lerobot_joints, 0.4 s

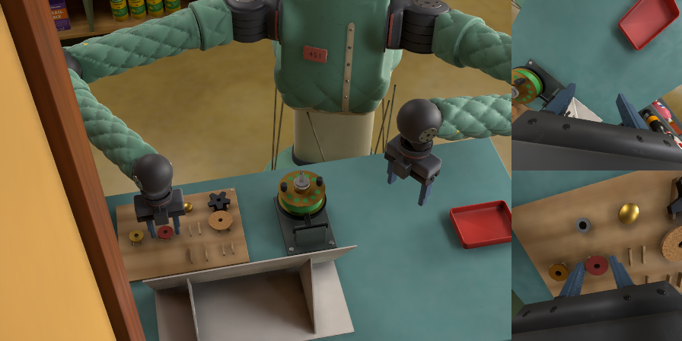R joints 92 59 -85 108 -87 96 -150, 740 -340 24, 0 0 -100, -32 95 0, 47. L joints 107 49 -83 110 107 -104 25, 689 212 203, 0 0 -100, 62 79 0, 75. Torso joints 461. Camera 1808 104 1514, -65 -13 -75, -16 99 -4
{"right_j1.pos": 92.1, "right_j2.pos": 59.5, "right_j3.pos": -85.0, "right_j4.pos": 108.1, "right_j5.pos": -87.1, "right_j6.pos": 95.7, "right_j7.pos": -150.0, "right_grip.pos": 42, "left_j1.pos": 106.9, "left_j2.pos": 49.3, "left_j3.pos": -83.4, "left_j4.pos": 110.2, "left_j5.pos": 107.1, "left_j6.pos": -103.8, "left_j7.pos": 25.5, "left_grip.pos": 68, "t1.pos": 461.2}

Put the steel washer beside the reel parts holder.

{"right_j1.pos": 92.1, "right_j2.pos": 59.4, "right_j3.pos": -85.0, "right_j4.pos": 108.1, "right_j5.pos": -87.1, "right_j6.pos": 95.8, "right_j7.pos": -149.8, "right_grip.pos": 42, "left_j1.pos": 106.9, "left_j2.pos": 49.3, "left_j3.pos": -83.4, "left_j4.pos": 110.2, "left_j5.pos": 107.1, "left_j6.pos": -103.8, "left_j7.pos": 25.5, "left_grip.pos": 68, "t1.pos": 461.2}
